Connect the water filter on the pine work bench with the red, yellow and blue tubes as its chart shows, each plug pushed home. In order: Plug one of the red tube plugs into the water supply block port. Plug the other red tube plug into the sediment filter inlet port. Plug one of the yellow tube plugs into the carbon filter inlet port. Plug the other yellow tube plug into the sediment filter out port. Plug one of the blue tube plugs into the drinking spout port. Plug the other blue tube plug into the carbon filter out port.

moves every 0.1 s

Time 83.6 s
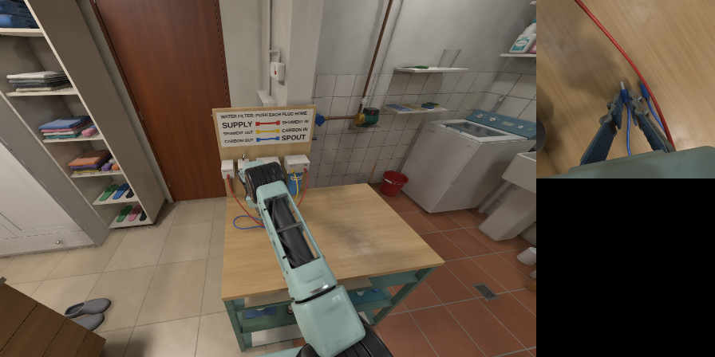C535 R496677411530595493483498402014e498565341 E491535

hold
hold
hold
R500493501500499500500
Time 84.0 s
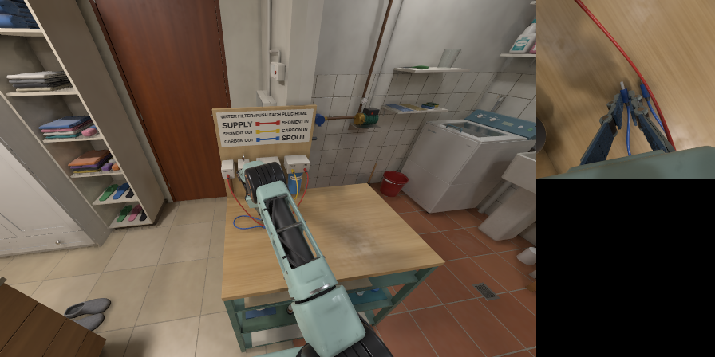C535 R496677411530595493483498402013e498565340 E491535

R500485501500498500500
R499476502500497500500
R499472503500496500500
R498470504499495500500
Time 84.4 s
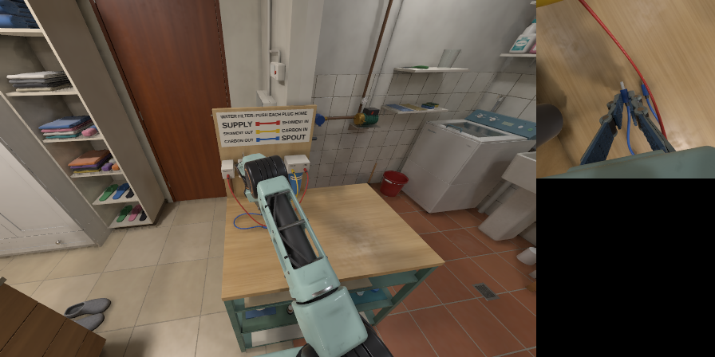C535 R496666412531595495488499401013e498559339 E491535

R498470505499493500500
R497469507500489500500
R496469507500487500500
R495468508500486499500
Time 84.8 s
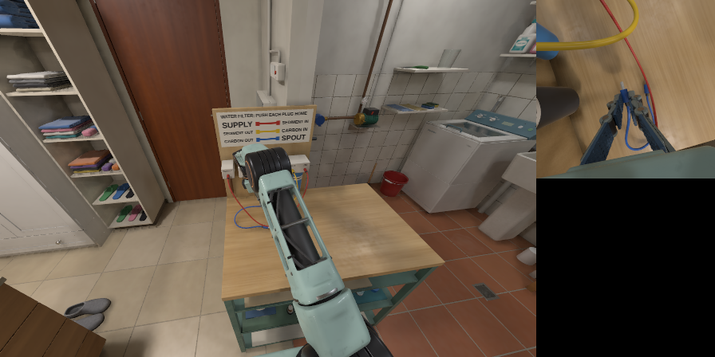C535 R494652415531595500505498400013e499552336 E491535

R495468508500485499500
R494471507500485500500
R493474505500485500500
R493480504500485500500e506487495
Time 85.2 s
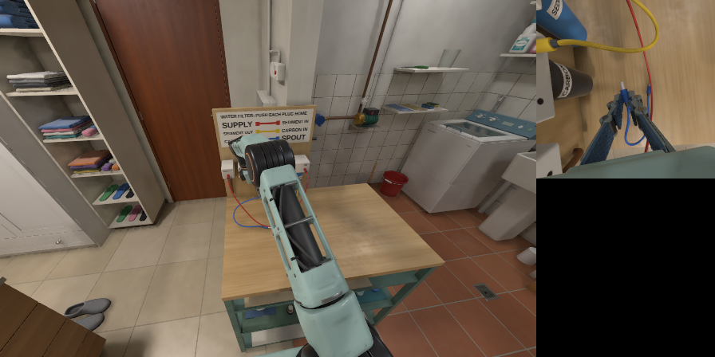C535 R491640418531595507528498404013e500546333 E491535

R493483502500485500500
R494484502500485500500
R492485501500486500500
R492487501500486500500
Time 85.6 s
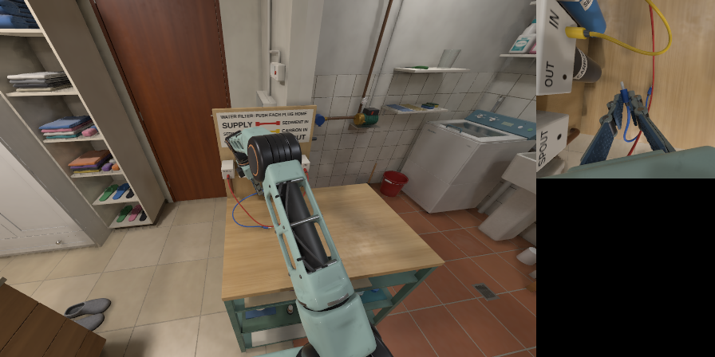C535 R488634418528595514549498413013e502541330 E491535

R493487501500485500500
R494488500499485500500
R494489501499485501500
R493490501500485501500
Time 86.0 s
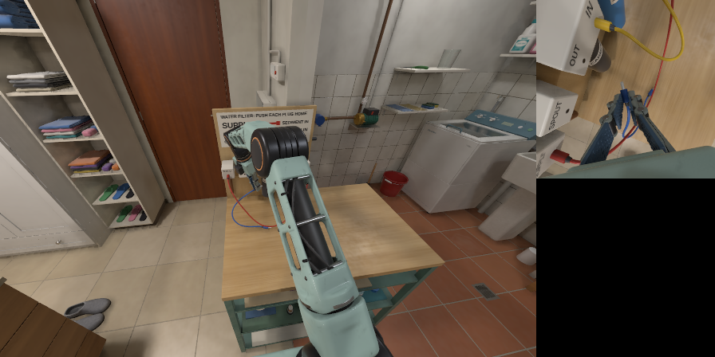C535 R485629418524595519567498426013e505537327 E491535

R494491501500486500500
R493492501500486500500
R493494502500485500500
R493494501500485500500
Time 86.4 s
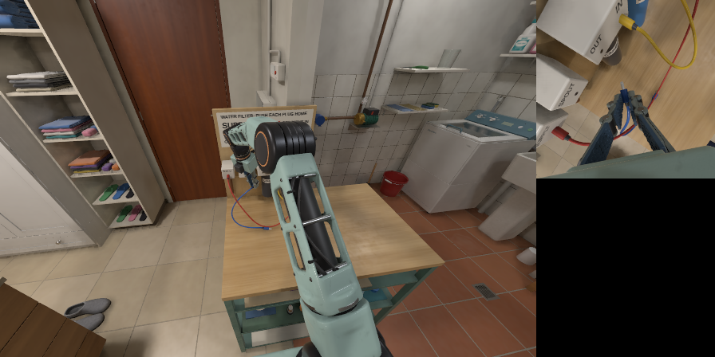C535 R482626419519595524582498443013e507534325 E491535

R492494500500485500500
R492495501500485500500
R493496501500485500500
R494497502500486501500
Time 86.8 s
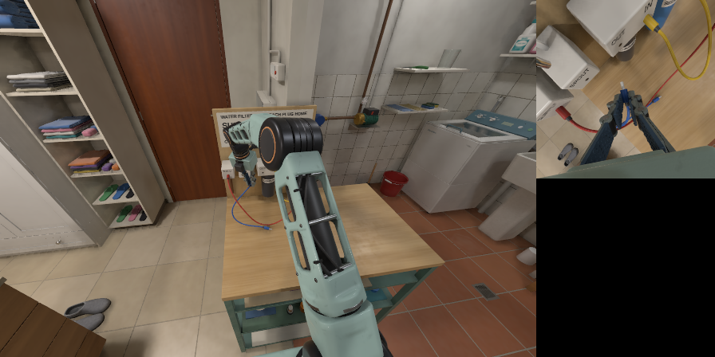C535 R479624419513595528593498463013e509531324 E491535

R493497502500485501500
R493497502500485500500
R493497503500485500500
R492498503500485500500
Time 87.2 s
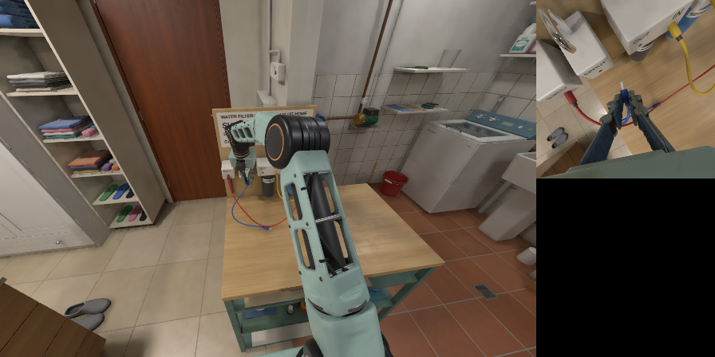C535 R475622420506595531599498485013e512531324 E491535

R492499503500485500500
R490499506500485500500
R491499509500486500500
R493500512500489501500
